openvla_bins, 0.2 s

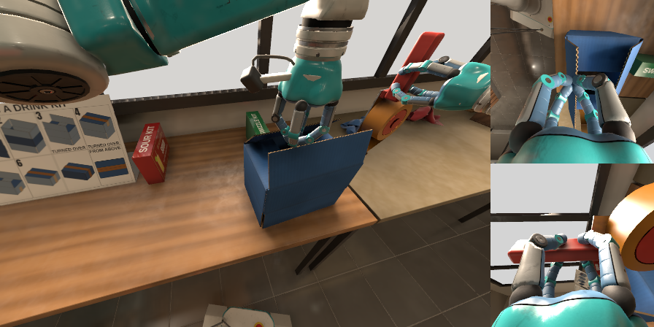R 364 -193 371, -45 -57 69, -60 76 24, 27, tips 0 -20 123, 20 0 122, 0 21 123, -21 0 123. L 90 -44 292, 0 72 69, -89 -31 32, 5, tips 0 10 121, 9 0 121, 0 -8 120, -9 0 121. Base. Head 6 44. Camera 468, 0 -72 -69

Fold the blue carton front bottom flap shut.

128 128 128 128 128 128 25 128 128 127 128 128 127 128 128 128 128 128 128 128 128 128 128 128 128 69 128 129 128 129 128 128 128 127 128 127 128 128 128 128 128 128 128
